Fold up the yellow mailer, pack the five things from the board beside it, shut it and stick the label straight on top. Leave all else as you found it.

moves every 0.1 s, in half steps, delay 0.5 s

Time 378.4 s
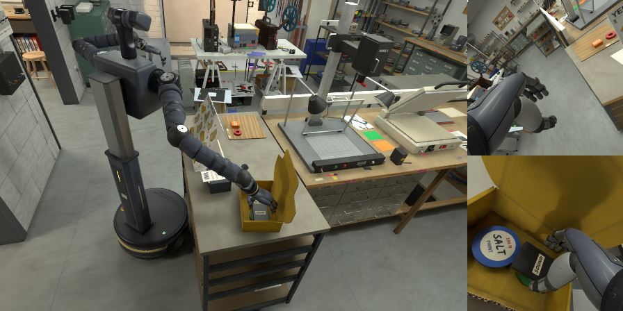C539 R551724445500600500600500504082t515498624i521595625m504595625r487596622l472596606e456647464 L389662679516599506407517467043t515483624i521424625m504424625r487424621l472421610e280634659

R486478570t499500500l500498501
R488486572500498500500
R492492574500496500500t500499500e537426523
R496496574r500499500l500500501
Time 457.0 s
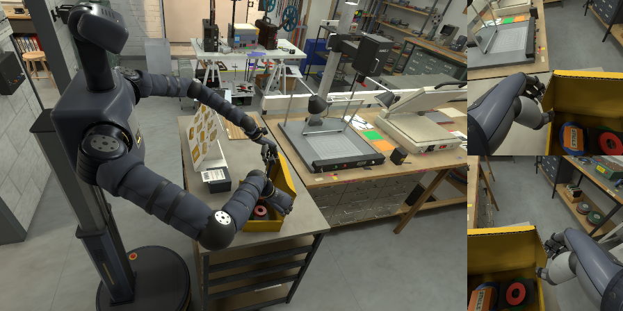C539 R564696424507589546594510466031t515526624i520575624m504569625r488569622l473571610e502629341 L560697487511589455411489457032t515474624i521422623m504431625r487432621l472430609e465632537

Ri501498500 L500500496500510500500
R500498500502496500500 Li500505500
R500498500
R500498502500500500500i502499500 Li500502500
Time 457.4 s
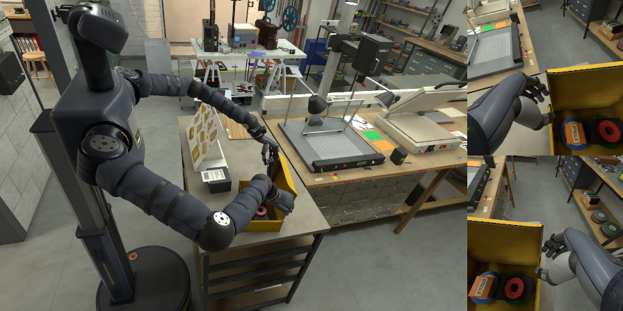C539 R564696425498589546598510484030t515526624i520572625m504569625r488569622l473571610e501628340 L561696486503589454404489473029t515475624i522428625m504431625r487432621l472429609e466631537

R500498502
Li501500500
Li501499500
Ri500499501
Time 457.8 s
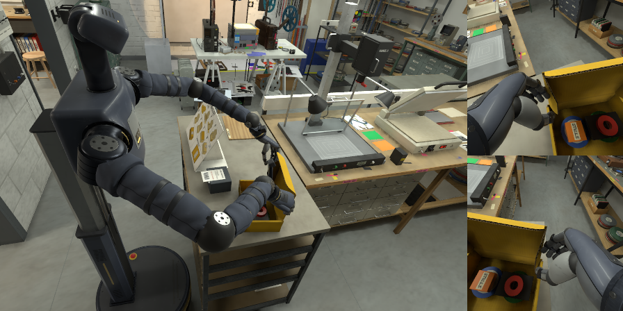C539 R564696425496589546599510488029t515526624i521571625m504569625r488569622l473571610e501627339 L561696486501589454403489477027t515475624i521434625m504432625r487432621l472429609e466631536

R494498502 L494500496i500499500
R488500502 L488502496i500498500
R484504500500500502500 L484506498e494496510
R480506500i501499499e498498494 L480506498
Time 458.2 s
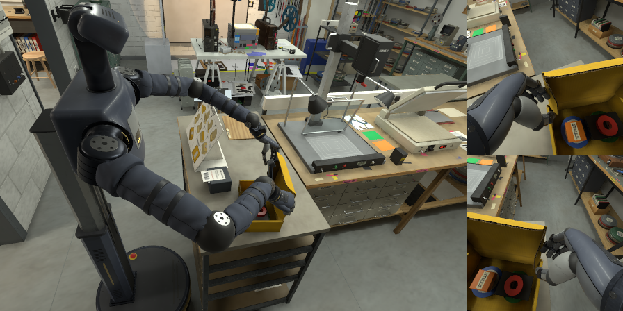C539 R564696425496589546599510488029t515526624i522571625m504569625r488569622l473571610e501627340 L561696486501589454403489477027t515475624i521434625m504432625r487432621l472429609e466631536

R476508501 L476506499i500499501
R476506501 L476508497500500502500
R474508501502500502500i500499500 L474510499
R474510499 L474510499
